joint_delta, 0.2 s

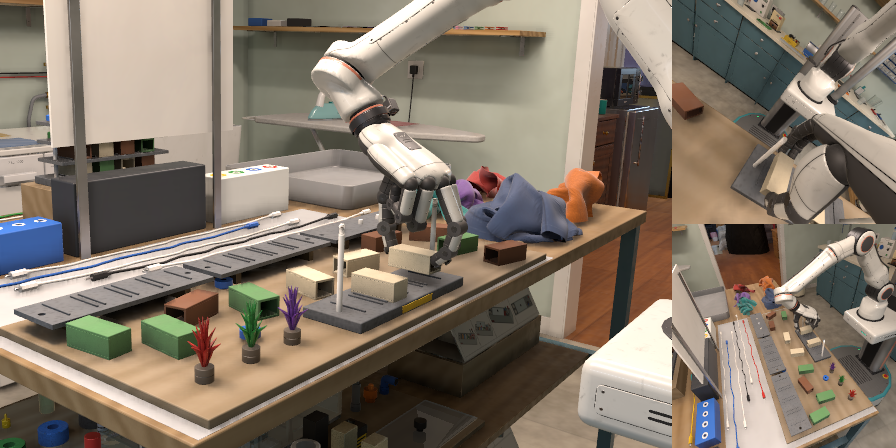R joints 0 32 88 -40 118 140, 526 -25 928, 1 0 -100, -100 0 -1, 69, tips 22 23 176, 33 113 178, 9 113 178, -15 61 79, -31 59 72. Torso joints 499. Base. Camera -74 975 1233, 59 -78 -23, -79 -61 3

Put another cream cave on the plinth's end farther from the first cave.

R504500509503488498485t501519497i499489499m500490498r500500500l501500500 B500500500
